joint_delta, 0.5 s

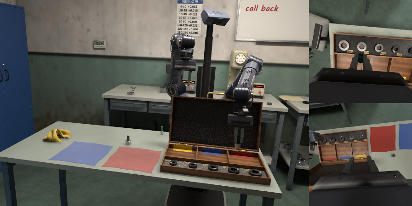R joints -63 24 -50 80 -6 72 16, 497 -113 412, 31 0 -95, 0 -100 0, 40. L joints -6 49 1 66 -27 57 18, 642 178 175, 20 1 -98, 0 -100 -1, 14. Torso joints 596. Base. Camera 1862 -2 636, -95 -19 -24, -20 98 3

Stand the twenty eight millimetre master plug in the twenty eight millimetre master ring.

R499499500501500500500500 L508574492463496458505486 B500500500
